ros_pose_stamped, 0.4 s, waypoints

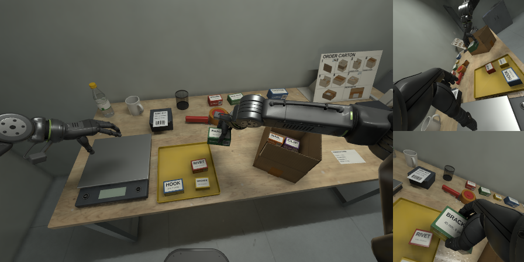R 507 -86 1092, -14 28 -95, 98 -8 -17, 50, tips 13 8 104, 17 70 105, 3 70 105, -10 69 102, -23 67 91. L 439 302 1131, 15 -21 -97, -56 79 -26, 81, tips 13 10 103, 18 -89 104, 3 -90 105, -10 -90 102, -23 -88 86. Base. Head 0 49. Camera 132 1 1540, 66 0 -75, 0 -100 0
right_pose: {position: {x: 0.5065, y: -0.0865, z: 1.0919}, orientation: {x: -0.732, y: -0.662, z: -0.044, w: 0.154}}
right_gripper: {position: 0.0496}
right_thumb: {thumb_x: 0.0127, thumb_y: 0.0075, thumb_z: 0.1045}
right_index: {index_x: 0.0174, index_y: 0.0697, index_z: 0.1052}
right_middle: {middle_x: 0.0035, middle_y: 0.0698, middle_z: 0.1052}
right_ring: {ring_x: -0.0104, ring_y: 0.0693, ring_z: 0.1023}
right_little: {little_x: -0.0229, little_y: 0.0670, little_z: 0.0914}
left_pose: {position: {x: 0.4392, y: 0.3017, z: 1.1312}, orientation: {x: -0.299, y: 0.945, z: -0.126, w: 0.039}}
left_gripper: {position: 0.0806}
left_thumb: {thumb_x: 0.0125, thumb_y: 0.0103, thumb_z: 0.1033}
left_index: {index_x: 0.0178, index_y: -0.0890, index_z: 0.1043}
left_middle: {middle_x: 0.0034, middle_y: -0.0898, middle_z: 0.1051}
left_ring: {ring_x: -0.0102, ring_y: -0.0904, ring_z: 0.1017}
left_little: {little_x: -0.0233, little_y: -0.0879, little_z: 0.0856}
base: {forward: 0.0000, left: 0.0000, turn_left: 0.000}
head: {pan: 0.000, tilt: 0.849}

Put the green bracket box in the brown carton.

right_pose: {position: {x: 0.5399, y: -0.2451, z: 1.1223}, orientation: {x: -0.797, y: -0.579, z: -0.048, w: 0.161}}
right_gripper: {position: 0.0348}
right_thumb: {thumb_x: 0.0123, thumb_y: 0.0416, thumb_z: 0.0965}
right_index: {index_x: 0.0173, index_y: 0.0522, index_z: 0.1024}
right_middle: {middle_x: 0.0033, middle_y: 0.0594, middle_z: 0.1033}
right_ring: {ring_x: -0.0100, ring_y: 0.0646, ring_z: 0.1020}
right_little: {little_x: -0.0222, little_y: 0.0644, little_z: 0.0916}
left_pose: {position: {x: 0.4390, y: 0.3013, z: 1.1314}, orientation: {x: -0.299, y: 0.945, z: -0.125, w: 0.039}}
left_thumb: {thumb_x: 0.0125, thumb_y: 0.0104, thumb_z: 0.1034}
left_index: {index_x: 0.0178, index_y: -0.0892, index_z: 0.1045}
left_middle: {middle_x: 0.0035, middle_y: -0.0902, middle_z: 0.1051}
left_ring: {ring_x: -0.0102, ring_y: -0.0897, ring_z: 0.1027}
left_little: {little_x: -0.0237, little_y: -0.0880, little_z: 0.0859}
head: {pan: -0.002, tilt: 0.849}
